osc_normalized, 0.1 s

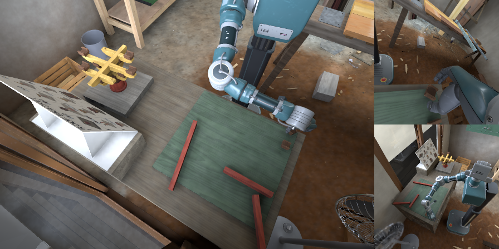R 390 226 896, 0 0 -100, -74 67 0, 55, tips 15 12 124, 24 82 126, 7 82 125, -10 40 66, -21 39 60. Base. Camera 945 -80 1707, -44 -17 -88, -35 94 0

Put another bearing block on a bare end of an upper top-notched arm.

[0.004, 0.000, -0.035, -0.003, -0.002, -0.002, -0.15, 0.000, 0.000, 0.000, 0.000, 0.000, 0.000, 0.000, 0.000, 0.000, 0.000, 0.000, 0.000, 0.000, 0.000, 0.000, 0.000, 0.000, 0.000]
